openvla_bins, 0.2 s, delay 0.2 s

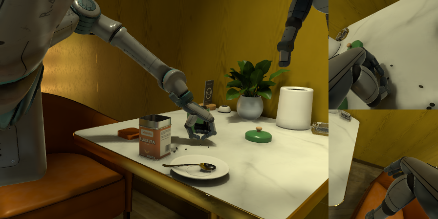R 233 -79 438, -1 98 21, 95 -5 30, 93, tips 15 -10 122, 21 103 119, 4 105 123, -13 105 119, -28 102 98. L 119 105 936, -5 99 16, -100 -6 5, 0, tips 17 -38 104, 19 -55 103, 6 -36 86, -8 -31 77, -18 -32 69. Camera 1058, 2 -98 -21

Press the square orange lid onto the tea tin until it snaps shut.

128 128 128 128 128 128 255 128 128 128 128 128 128 128 128 128 128 128 128 128 128 128 128 133 129 128 128 126 4 128 128 128 128 128 128 128 128 128 128 128 128 128 128 128
